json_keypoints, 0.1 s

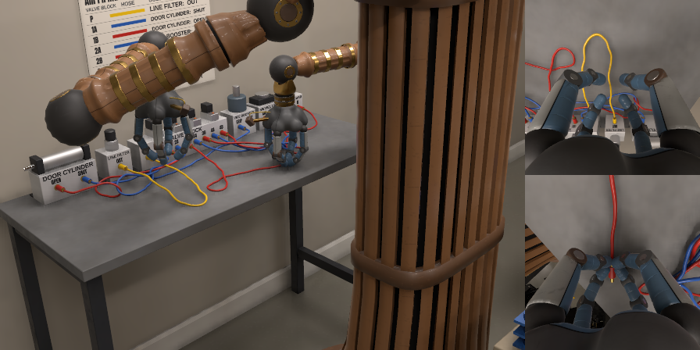R 494 -149 15, 0 0 -100, 38 -92 0, 9, tips 0 -14 173, 11 0 171, 4 14 174, -14 -5 173. L 550 236 139, 0 0 -100, -71 70 0, 42, tips 0 31 179, 30 0 179, 0 -31 179, -31 0 179. Base. Camera -836 1109 766, 69 -60 -40, -67 -74 -4
{"right": {"points": [494.2, -149.1, 134.7, 488.9, -136.0, 14.7, 500.0, -162.8, 14.8], "thumb": [0.0, -14.5, 173.2], "index": [11.1, -0.1, 171.5], "middle": [4.4, 14.1, 173.8], "ring": [-14.4, -5.5, 173.5]}, "left": {"points": [549.3, 235.9, 259.4, 527.6, 257.7, 139.3, 571.6, 214.1, 139.4], "thumb": [0.0, 30.8, 178.7], "index": [30.4, 0.2, 178.9], "middle": [0.1, -30.8, 178.6], "ring": [-31.3, -0.1, 179.2]}, "base": [0.0, 0.0, 0.000]}

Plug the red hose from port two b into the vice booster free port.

{"right": {"points": [494.4, -149.2, 133.1, 488.7, -134.8, 13.1, 500.9, -164.3, 13.2], "thumb": [0.0, -19.0, 175.7], "index": [16.6, -0.1, 175.0], "middle": [0.4, 14.1, 174.3], "ring": [-15.4, -0.5, 174.5]}, "left": {"points": [549.4, 235.8, 259.3, 527.6, 257.6, 139.3, 571.7, 213.9, 139.4], "thumb": [0.0, 31.2, 178.6], "index": [30.3, 0.3, 178.9], "middle": [0.1, -31.4, 179.2], "ring": [-31.2, -0.1, 179.3]}}
